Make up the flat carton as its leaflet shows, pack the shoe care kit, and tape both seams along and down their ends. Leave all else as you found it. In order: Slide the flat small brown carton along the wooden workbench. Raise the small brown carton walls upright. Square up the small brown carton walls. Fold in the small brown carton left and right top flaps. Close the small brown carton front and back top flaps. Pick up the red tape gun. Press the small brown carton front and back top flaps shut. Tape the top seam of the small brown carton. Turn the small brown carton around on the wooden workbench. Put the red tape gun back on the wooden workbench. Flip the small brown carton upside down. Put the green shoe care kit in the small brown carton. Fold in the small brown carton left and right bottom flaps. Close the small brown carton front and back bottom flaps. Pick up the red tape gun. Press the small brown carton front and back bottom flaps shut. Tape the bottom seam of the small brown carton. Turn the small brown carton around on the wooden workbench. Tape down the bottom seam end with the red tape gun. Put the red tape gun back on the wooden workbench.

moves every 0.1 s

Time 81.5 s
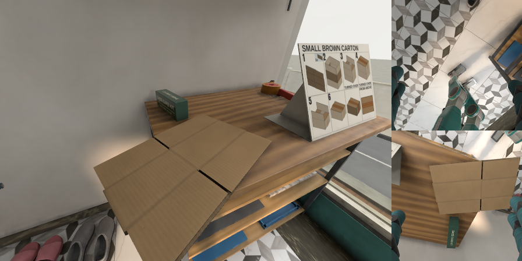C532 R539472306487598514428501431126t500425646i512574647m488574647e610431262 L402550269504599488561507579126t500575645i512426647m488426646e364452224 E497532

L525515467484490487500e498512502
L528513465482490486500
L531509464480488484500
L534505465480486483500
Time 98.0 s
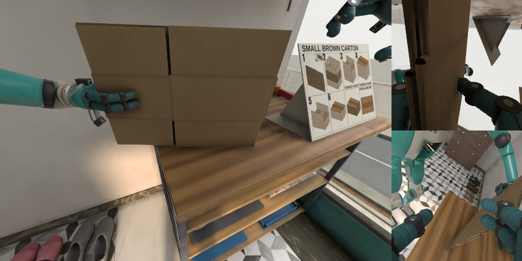C532 R567499314419543461442449564059t500461645i512538646m488538646e621461262 L463527329599500487513500599004t500507644i512487646m488487646e401492270 E497532

R493519508488510505500e499525503 L500502500
R493517508489510505500 L500500501
R493519507489509505500 L500502500
R493520508488509504500
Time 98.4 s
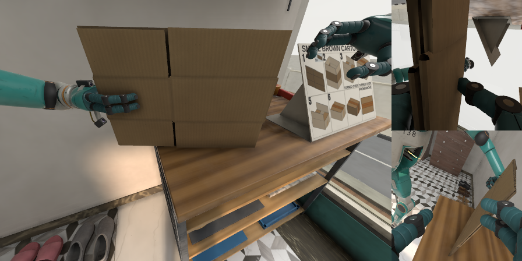C532 R563506317411530467456457579059t500461645i512538646m488538646e620471264 L463528329599500487513500599004t500507644i512487646m488487646e402493270 E497532

R493519509488510504500 L500501500
R493518508489510505500 L500501500
R493519508489510505500 L500502500
R493519508489509505500 L500502500
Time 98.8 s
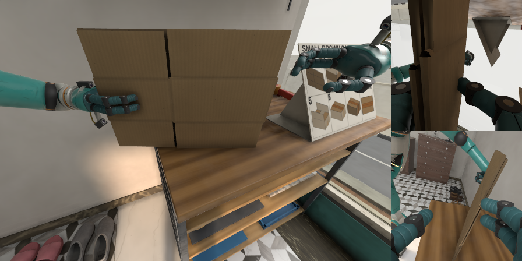C532 R560514321405519476471470591059t500461645i512538646m488538646e619483263 L463529329599500487513500599004t500507644i512487646m488487646e402494270 E497532

R492519508489509505500 L500502500
R493518508489510505500
R493518508489510505500 L500502500
R493518508489510505500
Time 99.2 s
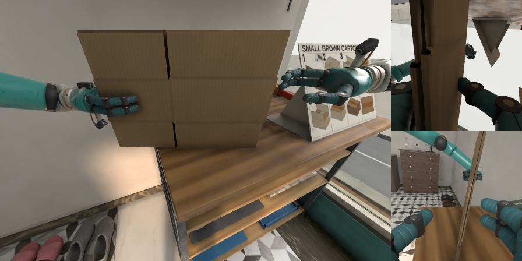C532 R557522325401508488486484598059t500461645i512538646m488538646e617494261 L463529329599500487513500599004t500507644i512487646m488487646e403494270 E497532

R493519508488510505500 L501502500
R493519508488510505500
R493518507490509504500 L501503499
R495511504494505503500
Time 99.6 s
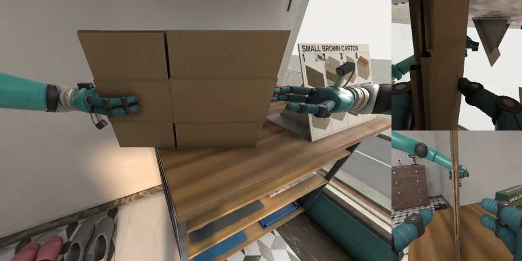C532 R554530328400501500500499600059t500461645i512538646m488538646e615503258 L463530329599500487513500599004t500507644i512487646m488487646e403495271 E497532

R498503502498502501500
hold
hold
R492500499t500504500i500496500m500496500e499507497
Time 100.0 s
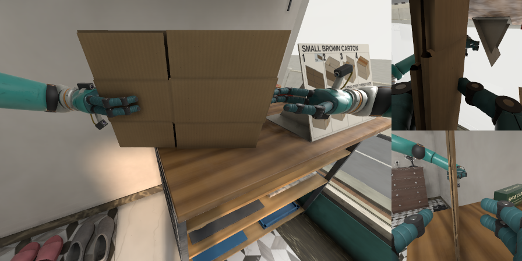C532 R553530329400500501501500600059t500461645i512538646m488538646e614504258 L463530329599499487513500599004t500507644i512487646m488487646e403495270 E497532

R483500499t500506500i500495500
R479499500t500503500i500497500m500497500e495512497
R479498500t500507499i500495500m500494500 L501502500
R479499500t500499500i500499500m500499500e493512497
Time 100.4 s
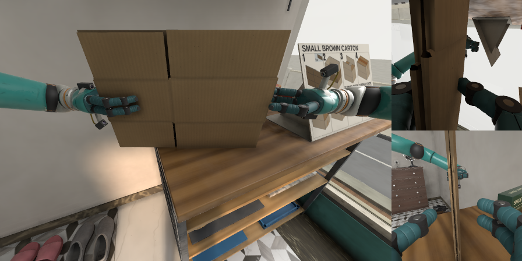C532 R544530328400500501501500600048t500468645i512533646m488532646e613509257 L463529329599500487513500599004t500507644i512487646m488487646e403495270 E497532

R479498501t500499500 L501502500
R479500500i500502500e491513498
R479500499i500501500e490515497
R480501499
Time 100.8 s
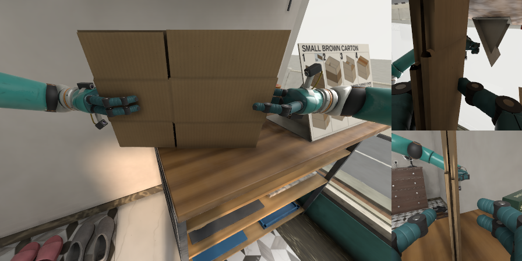C532 R535529328400500501501500600051t500466645i512533646m488533646e609514256 L463529329599500487513500599004t500507644i512487646m488487646e403495271 E497532

R480500499e490513498 L501501500
R479501499e487515497
R480501500500501500500
R488499500e493507499 L500501499
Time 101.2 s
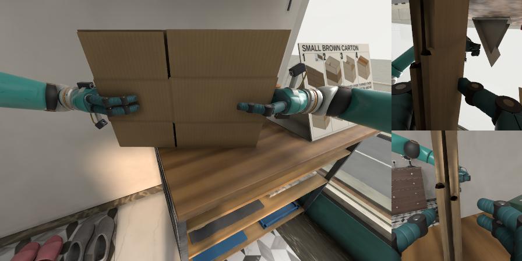C532 R526529328400500502502500600051t500466645i512533646m488533646e604519255 L463529329599500487513500599004t500507644i512487646m488487646e402494270 E497532

hold
hold
hold
R498501500 L501501500500499500500t500484492i500518492m500519491
R496501500 L501501500500498500500t500494498i500506498m500507498
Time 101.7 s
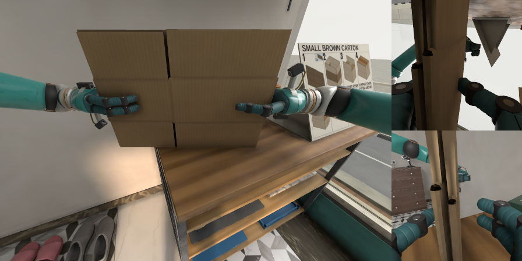C532 R526529328400500502502500600051t500466645i512533646m488533646e603520255 L463529329599500488512500599004t500508644i512487646m488487646e402494270 E497532

R495500500 L501501499500496500500t500501500i500499500m500499500
R496500500 L503501499500494501500t500502500i500498500m500498500
R498500500 L503501499500494501500t500503500i500497500m500497500
L503500499500495500500t500503500i500496500m500496500
